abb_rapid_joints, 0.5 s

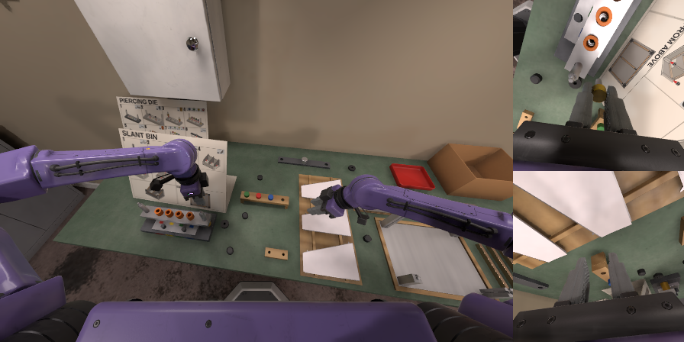R joints 114 79 45 130 -80 -50 -1, 413 -210 94, 22 42 -88, -88 47 0, 30. L joints 120 53 54 123 -57 -84 9, 419 193 151, 0 -1 -100, 98 21 0, 20. Torso joints 786. Base. Head 0 52. Camera 126 0 675, 62 0 -79, 0 -100 0
T_ROB_R: MoveAbsJ [113.6,78.7,45.3,130.4,-80.3,-50.0,-1.2], vmax, fine, tool0;
T_ROB_R: g_MoveTo 29.9;
T_ROB_L: MoveAbsJ [119.7,53.4,54.2,123.0,-56.7,-84.2,9.3], vmax, fine, tool0;
T_ROB_L: g_MoveTo 20.4;
Set_torso [785.7];
Set_base [0.0,0.0,0.0];
Set_head [0.1,51.9];

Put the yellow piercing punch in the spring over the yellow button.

T_ROB_R: MoveAbsJ [113.5,78.7,45.2,130.3,-80.3,-49.9,-1.3], vmax, fine, tool0;
T_ROB_L: MoveAbsJ [126.5,78.9,48.2,126.6,-58.3,-97.7,-2.8], vmax, fine, tool0;
T_ROB_L: g_MoveTo 0.0;
